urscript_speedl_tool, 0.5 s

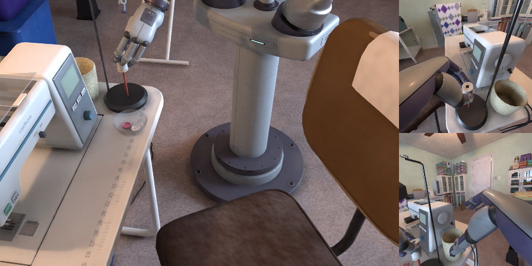R -279 519 1082, -20 61 -77, -88 -45 -12, 106, tips 16 -12 136, 28 115 137, 5 116 138, -18 116 134. L -212 598 929, -51 86 3, 10 3 99, 22, tips 17 -31 137, 24 -70 138, 5 -69 138, -13 -64 134. Camera 753, -1 69 72, 100 1 0

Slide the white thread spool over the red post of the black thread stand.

speedl(in_tool([0.000, 0.000, 0.000, 0.00, 0.00, 0.00]), a=5) # right
rq_move(0) # right
set_thumb([0.000, 0.000, 0.000]) # right
set_index([0.000, 0.000, 0.000]) # right
set_middle([0.000, 0.000, 0.000]) # right
set_ring([0.000, 0.000, 0.000]) # right
speedl(in_tool([-0.013, 0.001, 0.021, 0.00, -0.01, 0.00]), a=5) # left
rq_move(238) # left
set_thumb([0.000, 0.000, 0.000]) # left
set_index([0.000, 0.000, 0.000]) # left
set_middle([0.000, 0.000, 0.000]) # left
set_ring([0.000, 0.000, 0.000]) # left
